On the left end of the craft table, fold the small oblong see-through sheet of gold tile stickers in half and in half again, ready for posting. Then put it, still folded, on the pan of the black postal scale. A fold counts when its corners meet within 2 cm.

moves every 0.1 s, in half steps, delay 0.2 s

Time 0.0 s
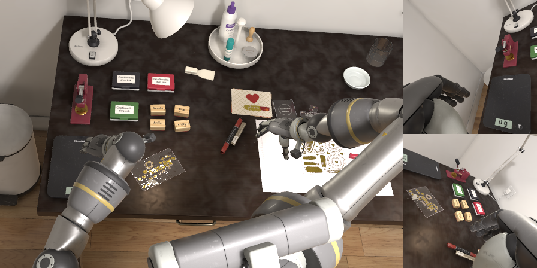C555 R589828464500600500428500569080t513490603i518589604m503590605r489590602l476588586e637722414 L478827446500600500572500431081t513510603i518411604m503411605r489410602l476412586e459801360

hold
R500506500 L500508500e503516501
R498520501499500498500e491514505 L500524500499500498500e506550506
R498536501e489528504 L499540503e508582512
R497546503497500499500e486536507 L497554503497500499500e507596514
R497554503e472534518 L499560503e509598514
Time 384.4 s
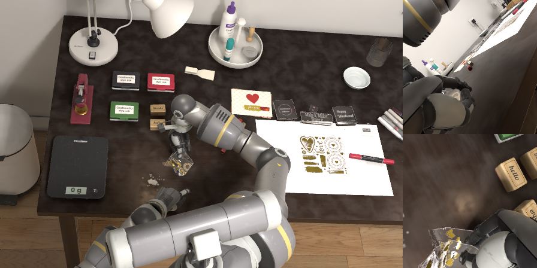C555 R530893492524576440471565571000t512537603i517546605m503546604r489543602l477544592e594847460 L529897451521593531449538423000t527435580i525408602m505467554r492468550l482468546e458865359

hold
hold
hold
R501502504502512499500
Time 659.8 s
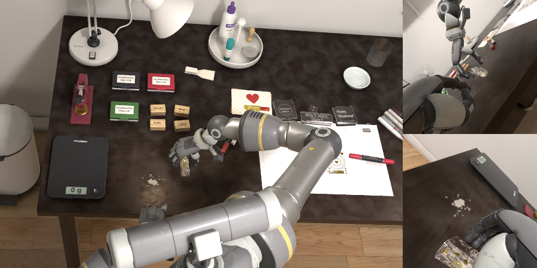C555 R535891484508600501400508494039t513513605i518565605m503566605r490566602l477566591e620815458 L514883429502595532474531408000t527435580i524408602m505467554r492468550l482468546e445860346

Rt500501500i500499500m500499500r500496500l500497500
Rt500506500i500497500m500499500
Rt500502500m500498500r500499500
Ri500499500m500499500r500499500
Rt500505499i500497500m500497500
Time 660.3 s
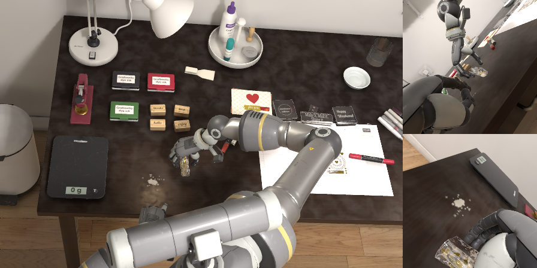C555 R535891484508600501400508494035t513516604i518563605m503565605r490562602l477564591e620815458 L514883429502595531474531408000t527435580i524408602m505467554r492468550l482468546e445860346

Rt500502500i500498500r500498500l500499500
Rt499500500i500499500r500497500l500497500
Rt500503500i500498500
Rt500499500i500499500r500499500l500499500
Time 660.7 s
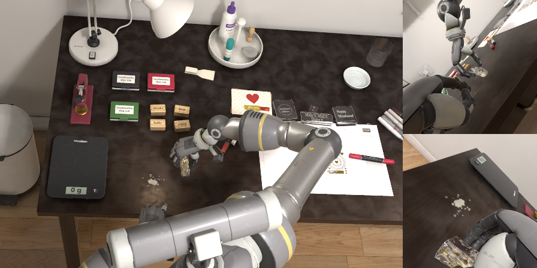C555 R535891484508600501400508494029t513519604i518560605m503562605r490561602l477563591e620815458 L514883429502595531474531408000t527435580i524408602m505467554r492468550l482468546e445860346

Rt500499500r500499500l500499500
Rt500504500i500498500m500498500r500496500l500495500
Rt500501500i500499500r500499500l500499500
Rt500502500i500498500m500499500r500498500l500499500
Ri500499500
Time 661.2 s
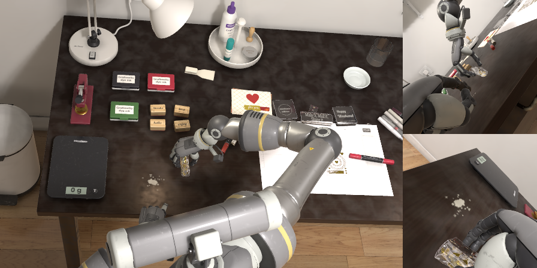C555 R535891484508600501400508494025t513521604i518558605m503560605r490557602l477559592e620815458 L514883429502595531474531408000t527435580i524408602m505467554r492468550l482468546e445860346

Rt500502500i500498500m500496500l500499500
Rt500503500m500499500r500497500l500496500
Rt500500501r499500500l500499500
Rt500502500i500499500m500498500r500499500l500499500
Rt500501500m500499500r500498500l501498500
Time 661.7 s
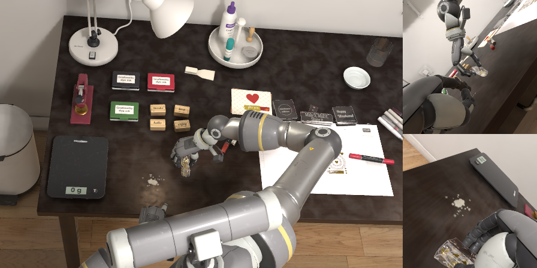C555 R535891484508600501400508494022t513522605i517556605m503558605r489555602l476557592e620815458 L514883429502595531474531408000t527435580i524408602m505467554r492468550l482468546e445860346

Rt500507498i500497499m500498499r500495500l501496500
Rt500502500i500498500m500498500r500499500l500499500
Ri501500500m500501500r500499500l500499500
Rt500503499i500499500m500499500r500499500l500498500
Rt500505499i500497500r500497500l500497500
hold
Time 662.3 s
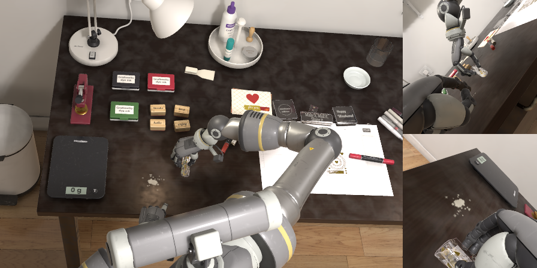C555 R535891484508600501400508494016t513526604i518554605m503556605r489552602l477554592e620815458 L514883429502595531474531408000t527435580i524408602m505467554r492468550l482468546e445860346

Rm500499500
Rt500502499i500499499m500498500r500499500l500499500
Ri500499499r500499500l500499500
Rl500499500
Rt500501500r500499500
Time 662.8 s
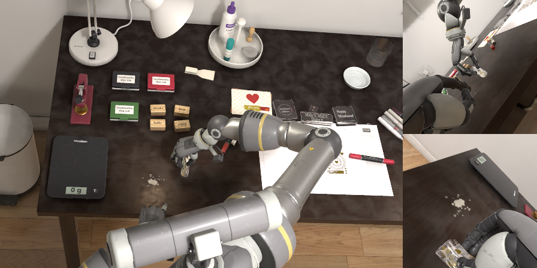C555 R535891484508600501400508494007t513532603i518550604m503553605r489549602l477550592e620815458 L514883429502595531474531408000t527435580i524408602m505467554r492468550l482468546e445860346

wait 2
R500494500
R500488500
R500482500
R500482500
R500488500
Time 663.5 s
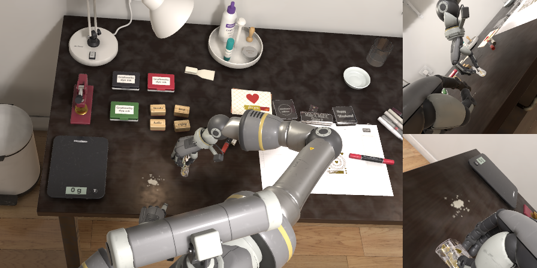C555 R535889484507600501400507494007t513532603i518550604m503553605r489549602l477550592e620813457 L514883429502595531474531408000t527435580i524408602m505467554r492468550l482468546e445860346

hold
R500500500
Rt500496502i500502501m500500501
Rt500498502i500499501m500496501
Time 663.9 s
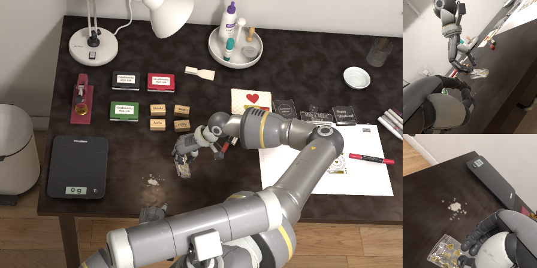C555 R535887484508600501400508494007t513532603i518550604m503553605r489548602l477550592e621813457 L514883429502595531474531408000t527435580i524408602m505467554r492468550l482468546e445860346

Ri500498501
Ri500501500m500499500
Rt500507498i500498499m500498499
Rt500501500i500498500m500498500
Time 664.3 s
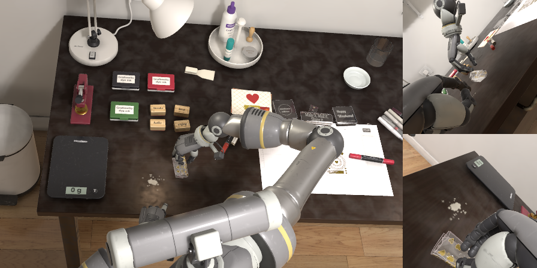C555 R535887484508600501400508494007t513530605i518550605m503550606r489548602l477550592e621813457 L514883429502595531474531408000t527435580i524408602m505467554r492468550l482468546e445860346

hold
Rt500497501m500499500 Lt500501501
Lt499511512i498501501m500501509r500501502l500501501
Lt496533524i496502502m500493532r500502521l501504510
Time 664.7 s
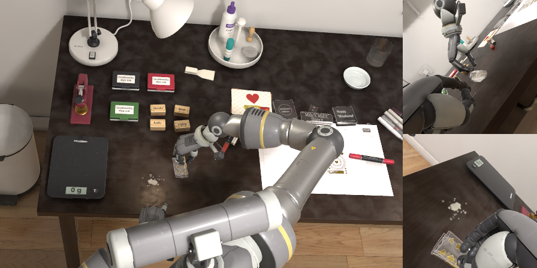C555 R535887484508600501400508494004t513532604i518548605m503548606r489548602l477550592e621813457 L514883429502595531474531408000t527435580i524408602m505467554r492468550l482468546e445860346

Lt490562524i495503502m499469547r498483546l500497532
Lt489557514i495503502m501450540r496450549l497469543
Lt489544500m502456519r498441529l491444529
Lt493523496m498471504l495448508
